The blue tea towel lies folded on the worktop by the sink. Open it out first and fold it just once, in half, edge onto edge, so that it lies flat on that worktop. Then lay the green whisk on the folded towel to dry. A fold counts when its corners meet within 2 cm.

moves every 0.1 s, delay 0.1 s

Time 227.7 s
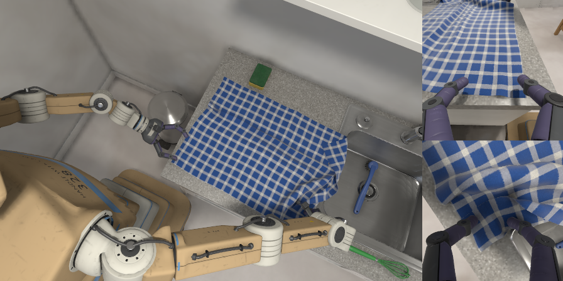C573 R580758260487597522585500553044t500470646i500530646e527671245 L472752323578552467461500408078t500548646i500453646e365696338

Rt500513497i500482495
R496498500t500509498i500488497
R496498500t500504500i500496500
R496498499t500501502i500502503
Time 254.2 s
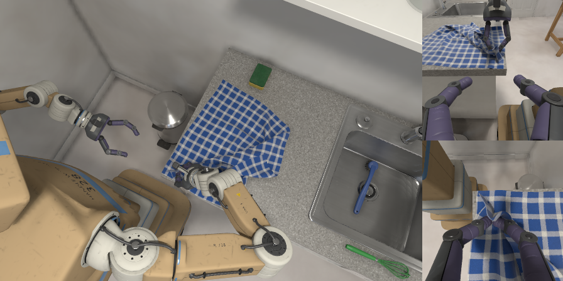C573 R473755300455585527550499587000t500491645i500507646e531673238 L431736321582546465461500408066t500542646i500459647e319709346

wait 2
R499499499
hold
R499501499
R498502500
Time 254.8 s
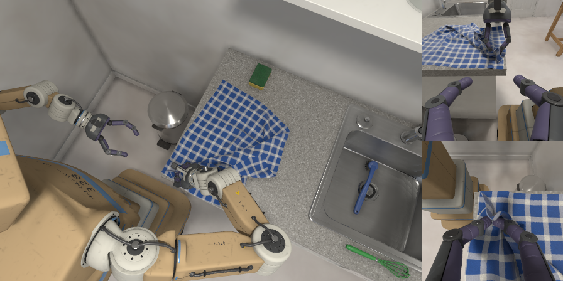C573 R472756300454585526548500587000t500491645i500507646e531674239 L431736321582546465461500408066t500542646i500459647e319709346

R498502500t500505497i500492495
Rt500496500i500504499
Rt500489501i500512501
Rt500488501i500513501
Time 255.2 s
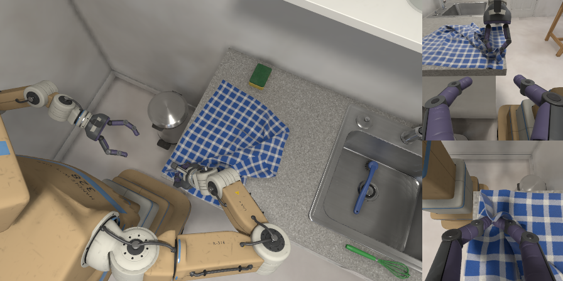C573 R472757300454585526549500587003t500489645i500508645e531674240 L431736321582546465461500408066t500542646i500459647e319709346

Rt500492501
hold
Ri500501500
Rt500494500i500506500
Rt500490500i500510500
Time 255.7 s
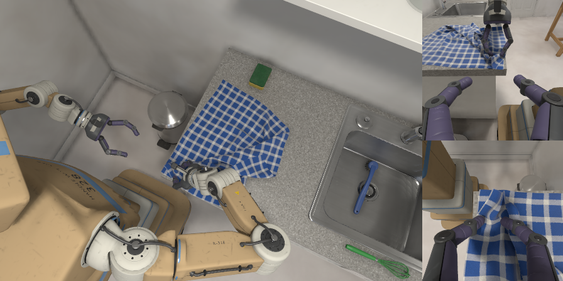C573 R472757300454585526549500587025t500479646i500520646e531675240 L431736321582546465461500408066t500542646i500459647e319709346

hold
Ri500506500
hold
hold
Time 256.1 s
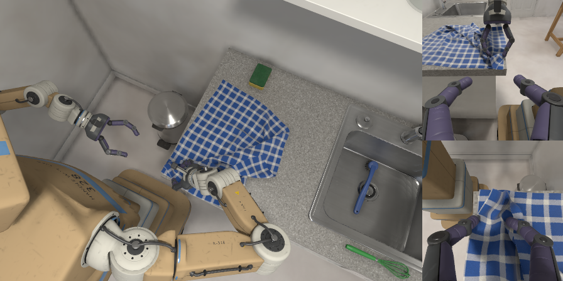C573 R472757300454585526549500587044t500469646i500530646e531675240 L431736321582546465461500408066t500542646i500459647e319709346

R499497499
R502490498
R505482497
R510474495501501500500
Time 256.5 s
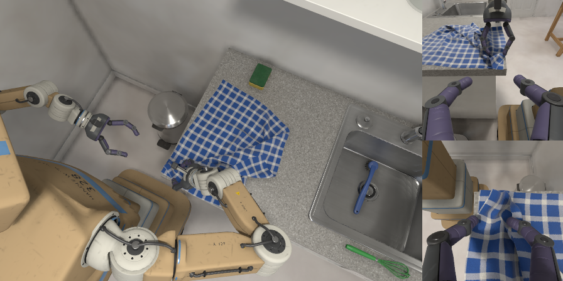C573 R473755299454585526549499587045t500469646i500530646e531674239 L431736321582546465461500408066t500542646i500459647e319709346

R514469494501503501500t500501500i500499500
R518468496502508503500
R520471499503512504500
R523474503504513505500t500501500
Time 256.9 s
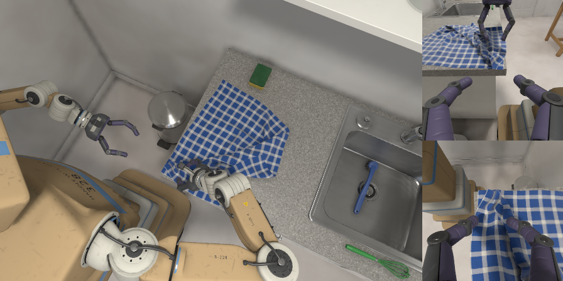C573 R481741298455583533558499582043t500470646i500529646e532665227 L431736321582546465461500408066t500542646i500459647e319709346

R526475507504513505500
R529478510504514505500t500505499i500494499
R530480511504514504500t500501500i500499500
R527485510504511504500t500504499i500495499
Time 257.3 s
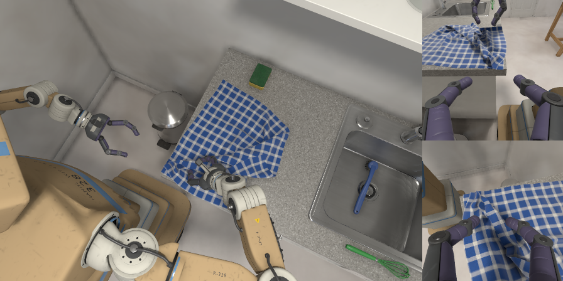C573 R493732302457577547573499569037t500473646i500526646e530660217 L431736321582546465461500408066t500542646i500459647e319709346

R520490509503508503500t500499500i500501500
R510495505
R503497502i500502501
hold
